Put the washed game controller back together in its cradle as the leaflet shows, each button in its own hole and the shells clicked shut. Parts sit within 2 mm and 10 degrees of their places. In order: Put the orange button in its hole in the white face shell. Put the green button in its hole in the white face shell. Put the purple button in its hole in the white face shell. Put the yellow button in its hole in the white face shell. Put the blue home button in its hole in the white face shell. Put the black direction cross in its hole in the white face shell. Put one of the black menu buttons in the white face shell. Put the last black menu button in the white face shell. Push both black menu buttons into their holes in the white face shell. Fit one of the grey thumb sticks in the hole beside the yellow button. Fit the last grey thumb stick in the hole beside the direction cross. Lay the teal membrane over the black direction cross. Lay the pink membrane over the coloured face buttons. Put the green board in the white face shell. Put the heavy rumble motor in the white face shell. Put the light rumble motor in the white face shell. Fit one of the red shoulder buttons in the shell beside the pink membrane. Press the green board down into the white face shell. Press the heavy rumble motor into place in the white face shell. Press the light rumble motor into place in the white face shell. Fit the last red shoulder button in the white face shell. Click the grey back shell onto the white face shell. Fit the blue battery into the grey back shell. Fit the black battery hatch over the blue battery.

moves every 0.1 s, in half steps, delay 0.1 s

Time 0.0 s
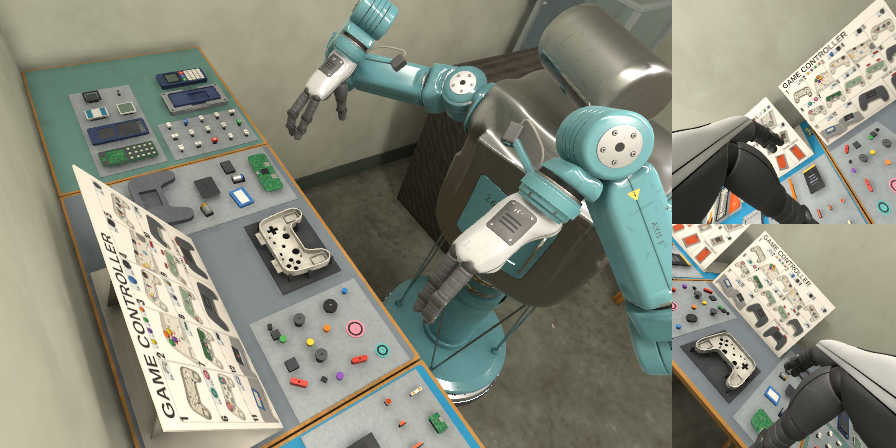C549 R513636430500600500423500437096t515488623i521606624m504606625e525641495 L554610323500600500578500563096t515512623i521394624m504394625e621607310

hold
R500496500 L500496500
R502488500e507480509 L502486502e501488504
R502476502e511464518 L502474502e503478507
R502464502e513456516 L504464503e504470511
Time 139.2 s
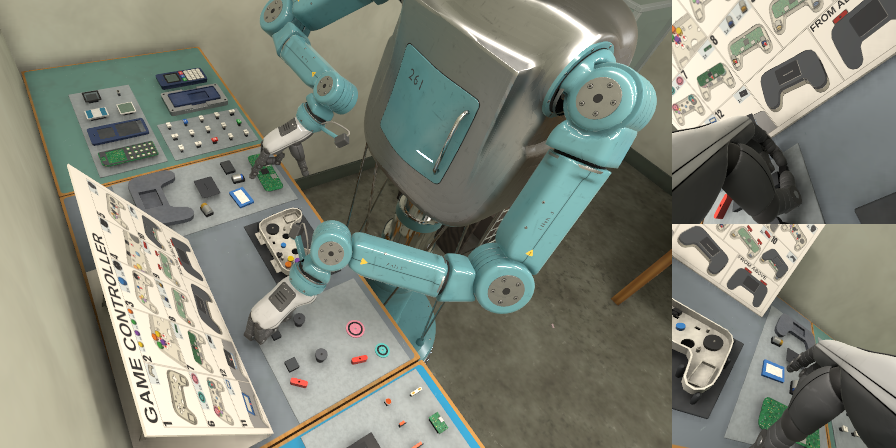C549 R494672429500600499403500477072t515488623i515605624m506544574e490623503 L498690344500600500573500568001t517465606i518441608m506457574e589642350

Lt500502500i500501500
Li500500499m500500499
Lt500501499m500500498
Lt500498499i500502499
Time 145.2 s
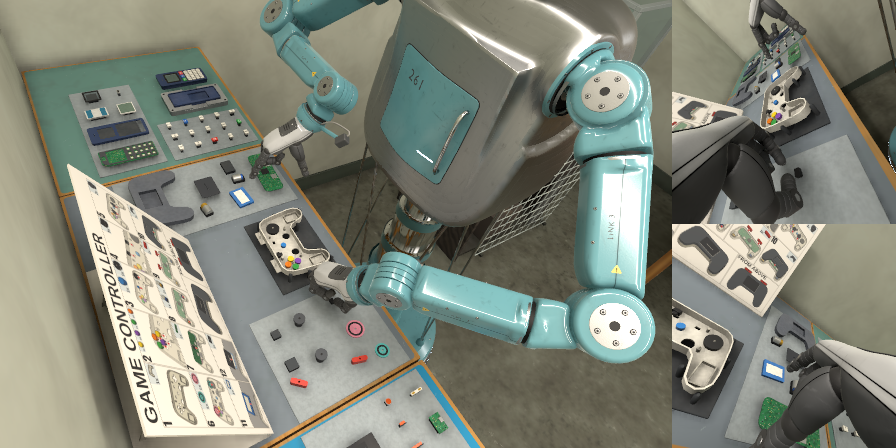C549 R494672429500600499403500477072t515488623i515605624m506544574e490623503 L524685358500600499576499435006t517469606i518438608m506457574e606618318

L496496500503524499500
L500500500500506500500
L500500500
hold
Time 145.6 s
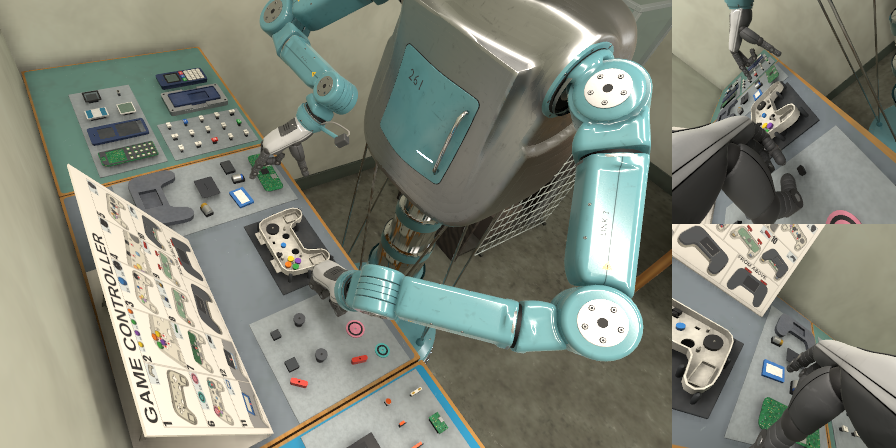C549 R494672429500600499403500477072t515488623i515605624m506544574e490623503 L523684358500600500560500420006t517469606i518438608m506457574e601617318

hold
hold
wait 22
L507512504500502500500
L513524510
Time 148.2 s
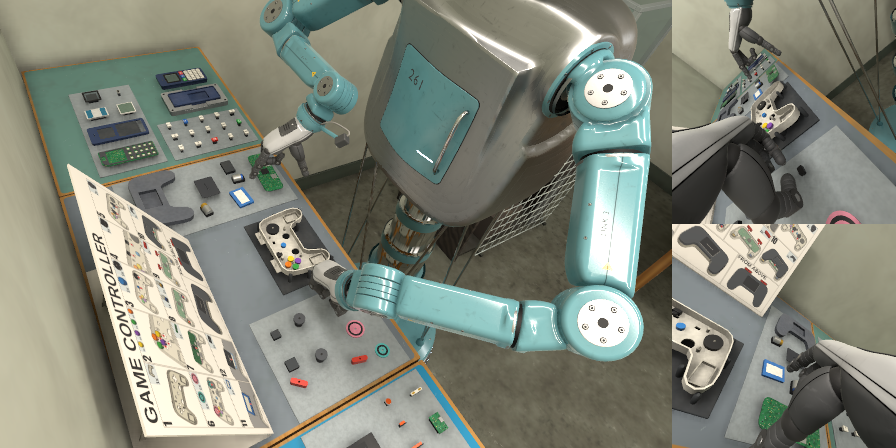C549 R494672429500600499403500477072t515488623i515605624m506544574e490623503 L523685358500600500560500420006t517469606i518438608m506457574e601617318

L511524509
L507520504
L502514501
L500510500
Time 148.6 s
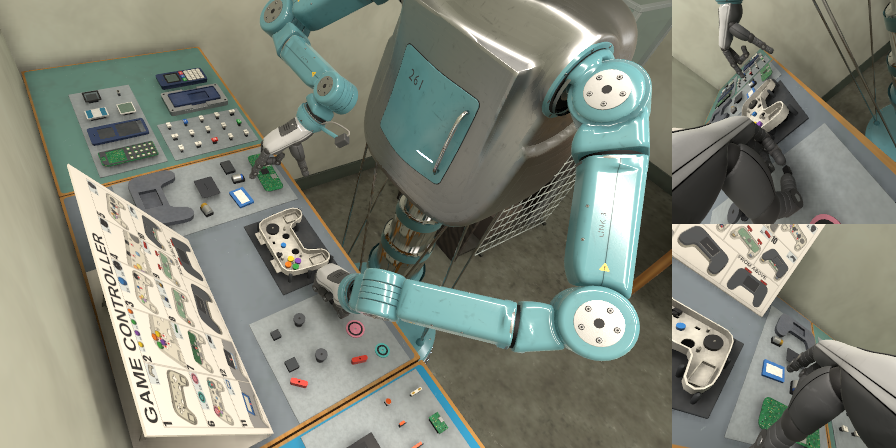C549 R494672429500600499403500477072t515488623i515605624m506544574e490623503 L526689360500600500560500420006t517469606i518438608m506457574e602619319

L500506500
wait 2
Li500501500
Lt500495500i500505500
hold
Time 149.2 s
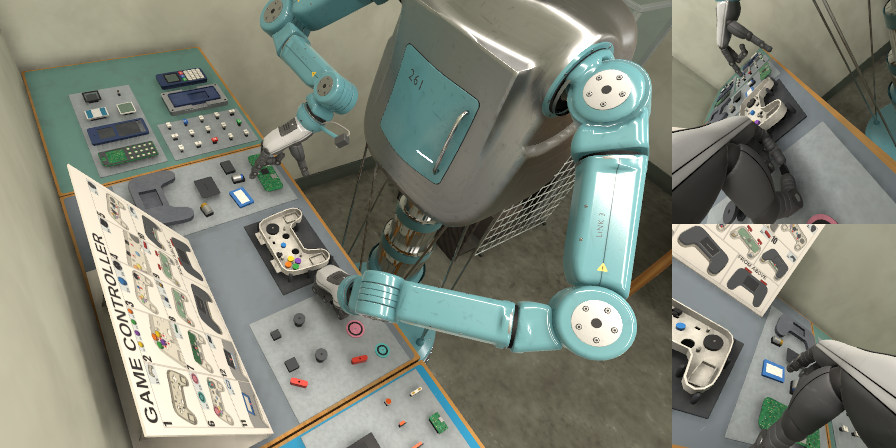C549 R494672429500600499403500477072t515488623i515605624m506544574e490623503 L525690360500600500560500420006t517468606i518438608m506457574e602619320

Li500505500
Lt500502500i500501500
Li500501499m500500499
Lt500501500m500500498
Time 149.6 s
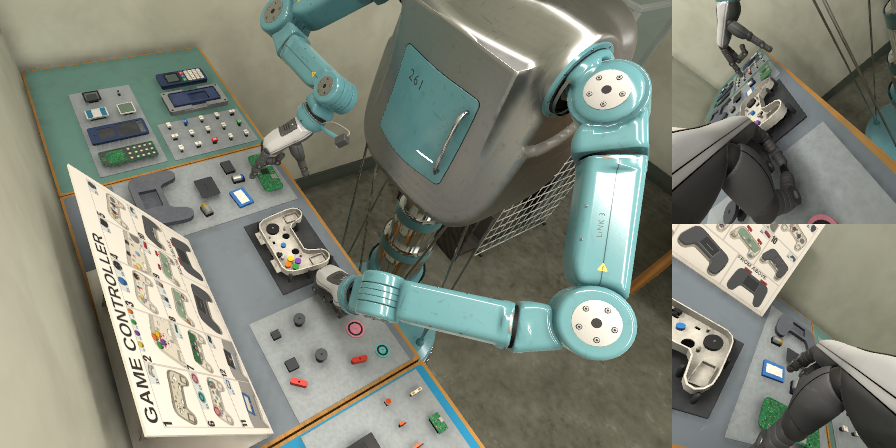C549 R494672429500600499403500477072t515488623i515605624m506544574e490623503 L525690360500600500560500420002t517466606i518442608m506457574e602619320

Li500502499
Lm500500498
Lt500499500
hold
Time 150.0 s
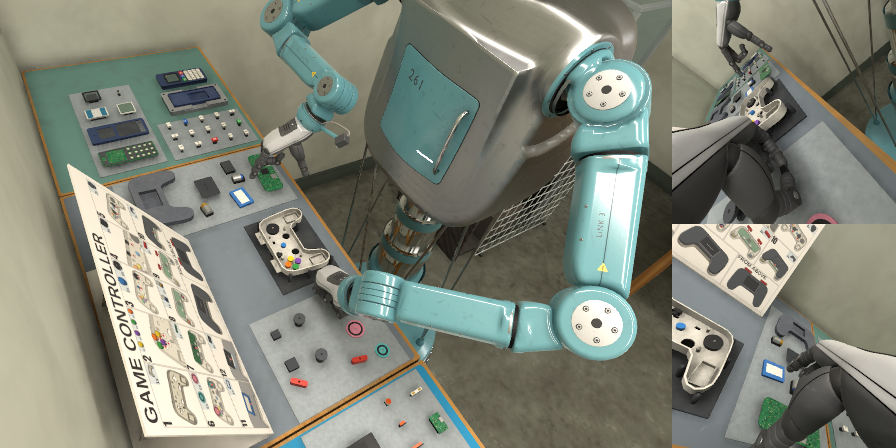C549 R494672429500600499403500477072t515488623i515605624m506544574e490623503 L526690360500600500560500420002t517467606i518443607m506457571e602619320

L500494500
L500486500t501498499
L500476500
L502466501
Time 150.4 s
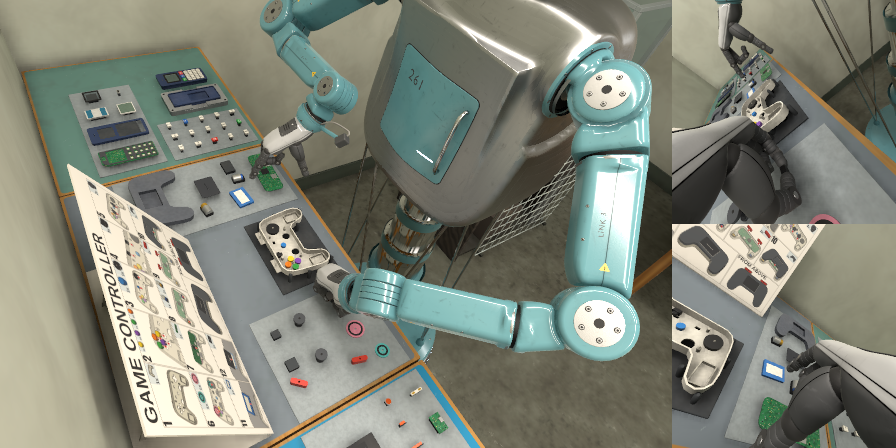C549 R494672429500600499403500477072t515488623i515605624m506544574e490623503 L526688360500600500560500420001t517466606i518443607m507457571e602619319

L499466502
L500474500
L500486500
hold
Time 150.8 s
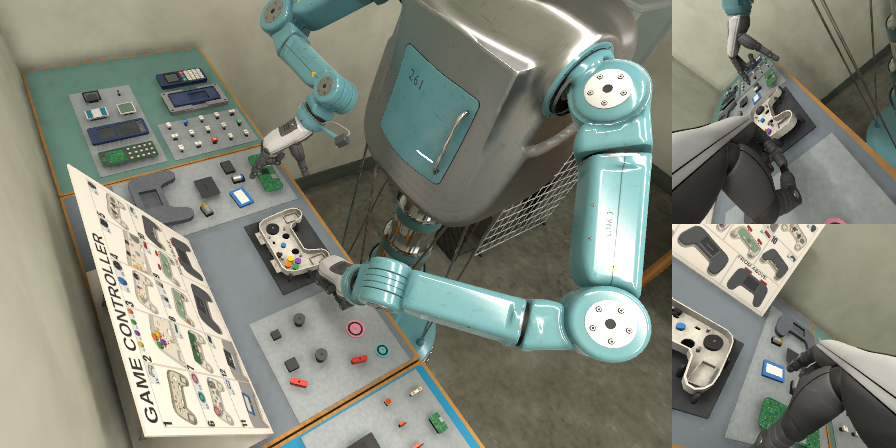C549 R494672429500600499403500477072t515488623i515605624m506544574e490623503 L526682360500600500560500420001t518466606i518443608m507457571e603616317

hold
L500500500
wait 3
L492492509
L479484522500502500500
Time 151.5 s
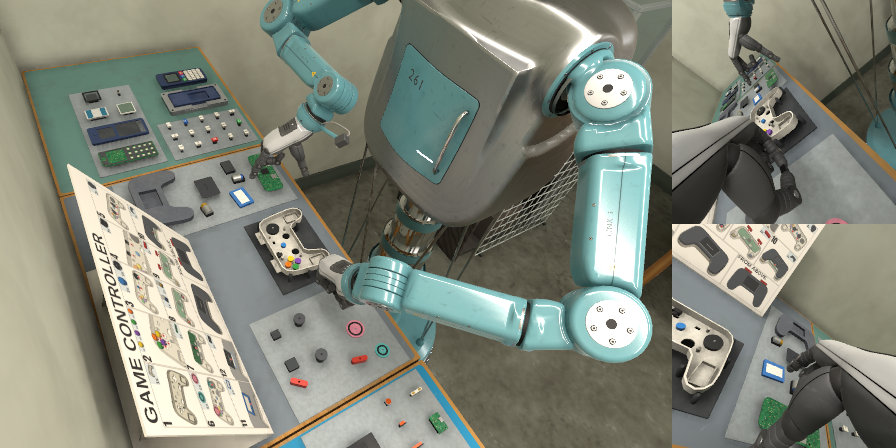C549 R494672429500600499403500477072t515488623i515605624m506544574e490623503 L526682360500600500560500420001t518466606i518443608m507457571e603616317

L456484541503504502500
L438490556507506504500
L431496568507508504500
L427500573507508504500
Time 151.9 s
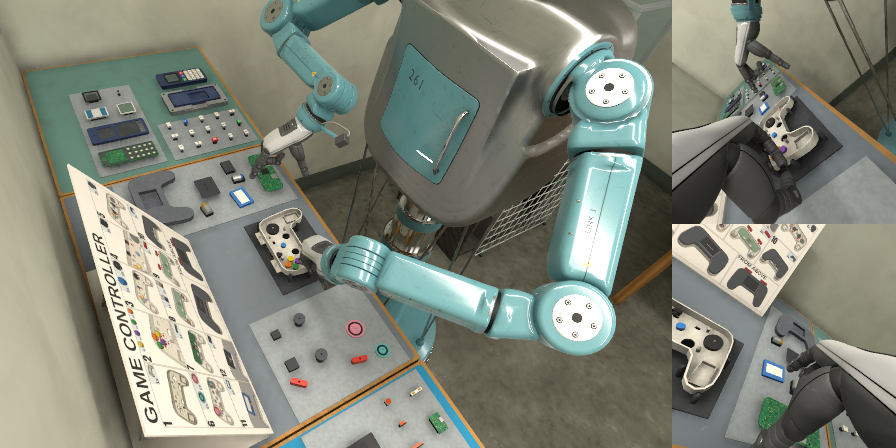C549 R494672429500600499403500477072t515488623i515605624m506544574e490623503 L515679370498600503557504418001t518466606i518443608m507457571e595619320

L427502573507508504500
L431504568507506504500e427512547
L442508556507504504500
L455510543504504505500
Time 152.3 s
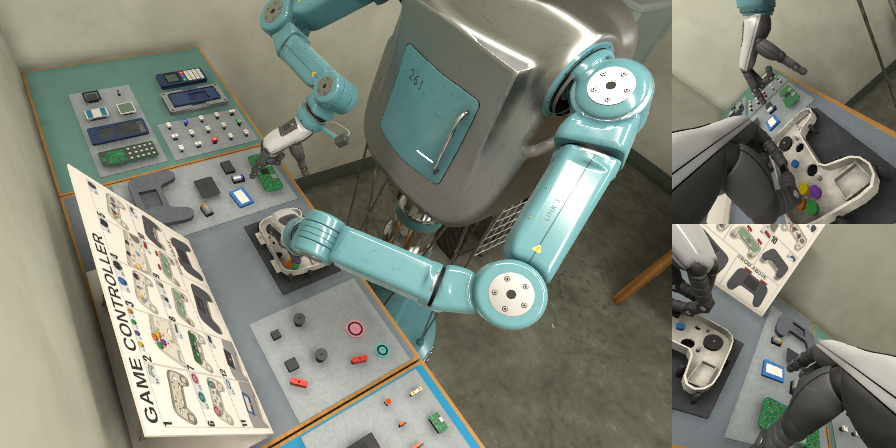C549 R494672429500600499403500477072t515488623i515605624m506544574e490623503 L500680385496600509552509415001t518466606i518443608m507457571e578623330

L472512527
L484514514
hold
hold
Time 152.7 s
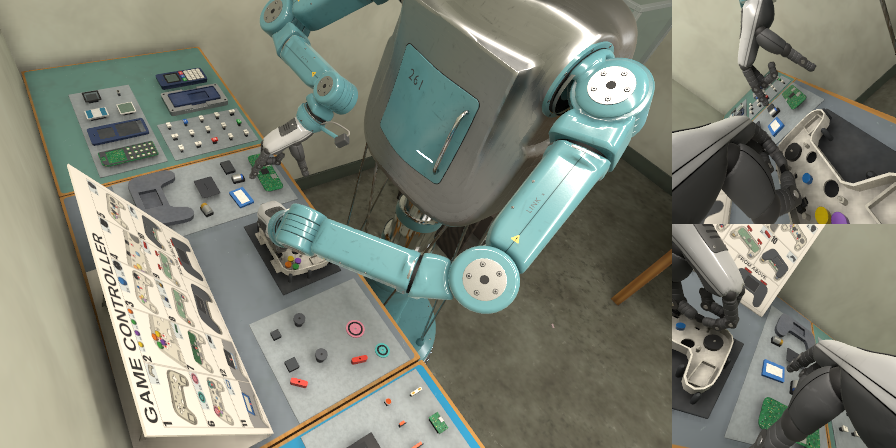C549 R494672429500600499403500477072t515488623i515605624m506544574e490623503 L494683390495599510551511414001t518466606i518443608m507457571e571625337

hold
hold
L500502500
hold
hold
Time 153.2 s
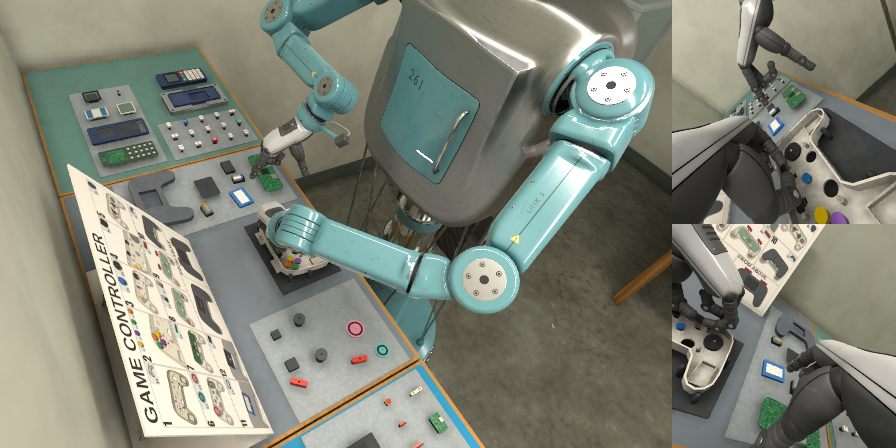C549 R494672429500600499403500477072t515488623i515605624m506544574e490623503 L494683390495599510551511415001t518466606i518443608m507457571e571625337

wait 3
L500502500500498500500
L500506500
L499508502
L501508503
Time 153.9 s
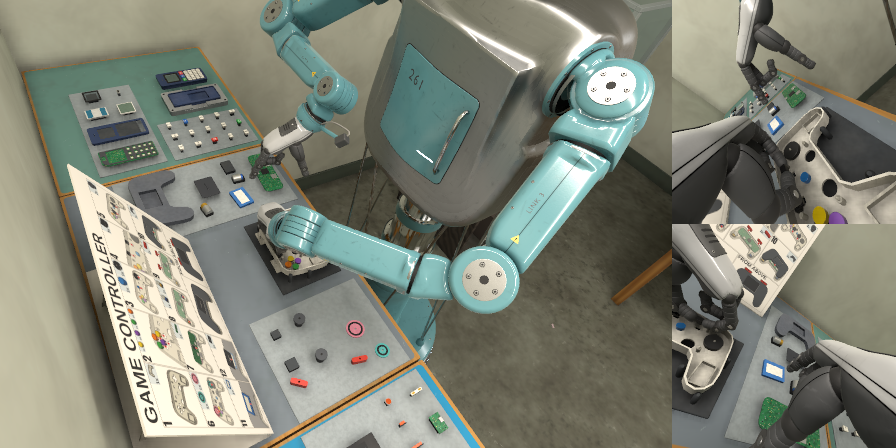C549 R494672429500600499403500477072t515488623i515605624m506544574e490623503 L494684390495599510551511415001t518466606i518443608m507457571e572625337

hold
hold
hold
hold
Lt499499500
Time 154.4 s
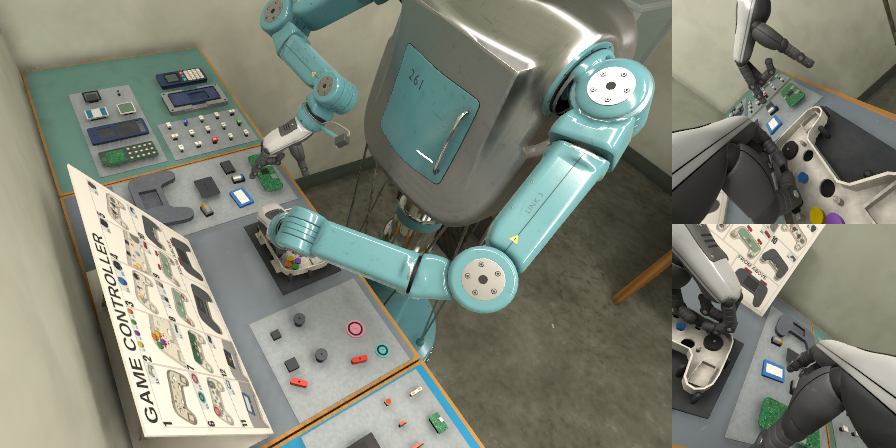C549 R494672429500600499403500477072t515488623i515605624m506544574e490623503 L494684391495599510551511415001t518466606i518443608m507457571e572626337

Lt500499500
Lt500501500i500499500
Lt501502500i500498500
Lt501503500i500497500
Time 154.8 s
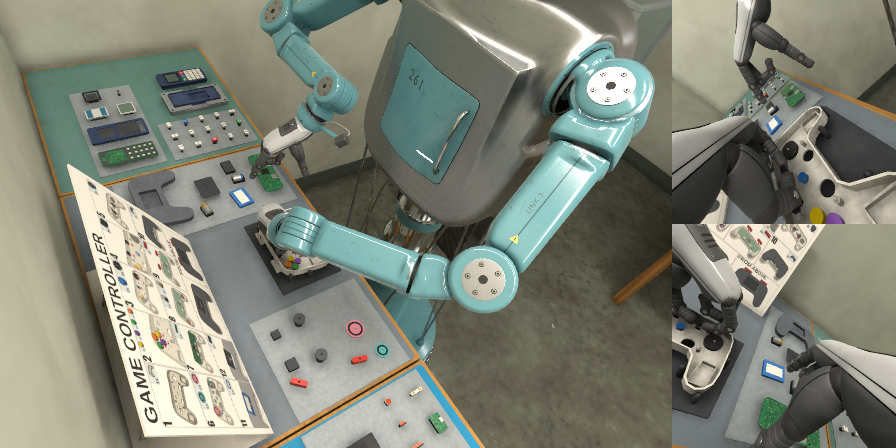C549 R494672429500600499403500477072t515488623i515605624m506544574e490623503 L494684391495599510551511415002t518467606i518442608m507457571e572626337

Lt500503500
Li500497500m500500501
Li499497500
hold
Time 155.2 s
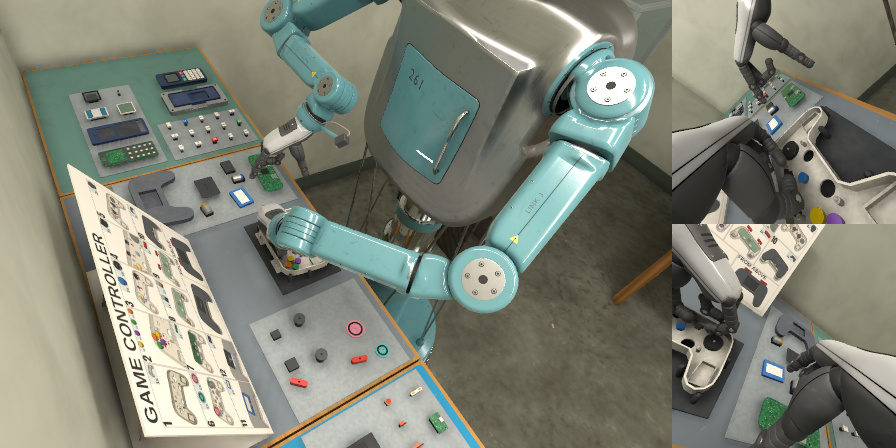C549 R494672429500600499403500477072t515488623i515605624m506544574e490623503 L494684391495599510551511415007t518470606i518439608m506457571e572626337

hold
hold
hold
L500498500
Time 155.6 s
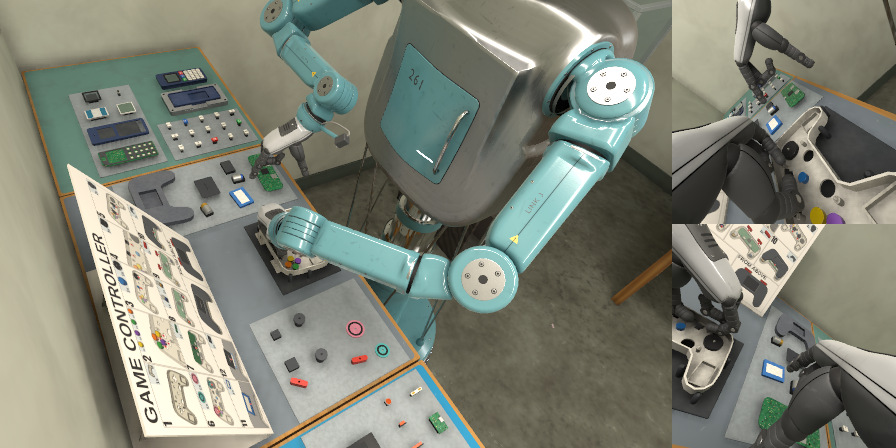C549 R494672429500600499403500477072t515488623i515605624m506544574e490623503 L494684391495599510551511415008t518470606i518437608m507457572e572626337

L499486497
L503472490500496500500
L513462471495490497500t500499500m500500501
L522460448491486495500m500500502
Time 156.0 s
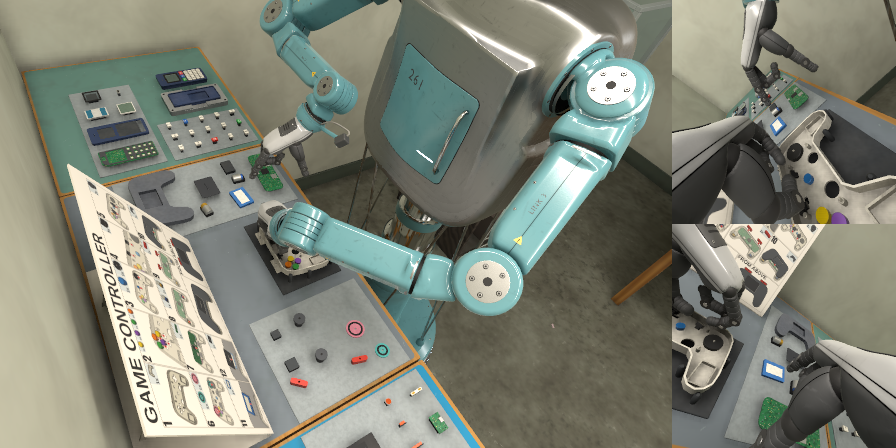C549 R494672429500600499403500477072t515488623i515605624m506544574e490623503 L495680389495599509553511416008t518470606i518437608m507457572e572625336

L527466437493484493500
L529478438493484493500
L525484447491488495500
L521488459493492496500
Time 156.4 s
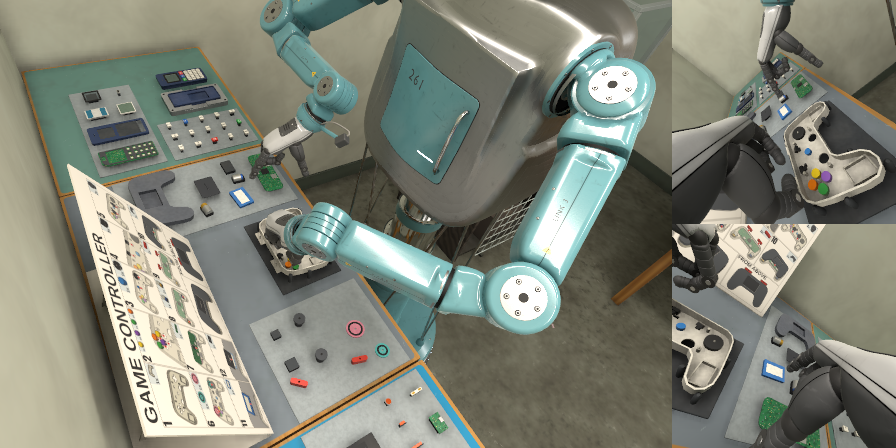C549 R494672429500600499403500477072t515488623i515605624m506544574e490623503 L501674376498600502563503422007t518469606i518437608m507457573e579620327

L512492472497494498500m500500501
L508494484
L505498491
hold
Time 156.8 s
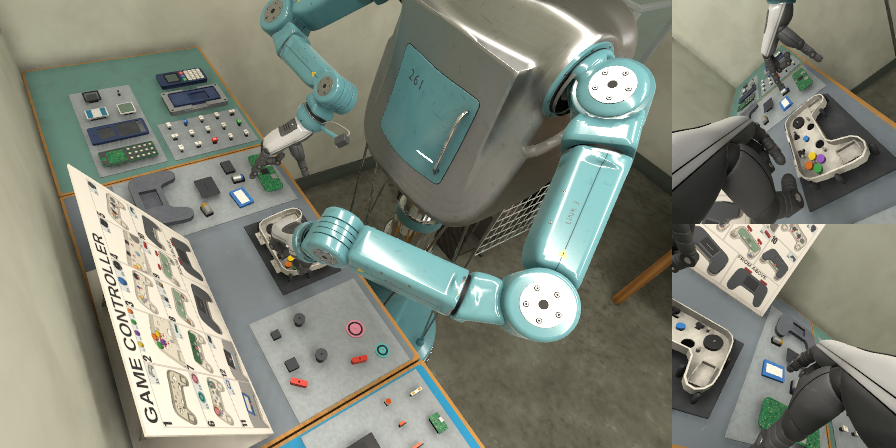C549 R494672429500600499403500477072t515488623i515605624m506544574e490623503 L504672370500600500566500425007t518469606i518437608m507457574e583618323

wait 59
Lt501499501i500498501
Lt519490503i499488508m499499512
Lt539473497i498456509m497479541
Lt544456484i505433495m497429548
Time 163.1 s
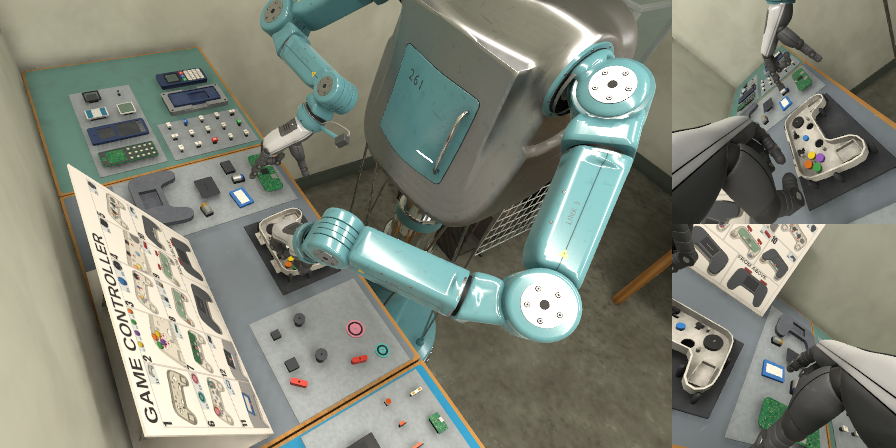C549 R494672429500600499403500477072t515488623i515605624m506544574e490623503 L504672370500600500566500425007t523467608i517433611m506457577e583618323

Lt527447471i507438481m499398516
Lt502451468i509464480m501418489
Lt487468479i506487489
Lt490487490
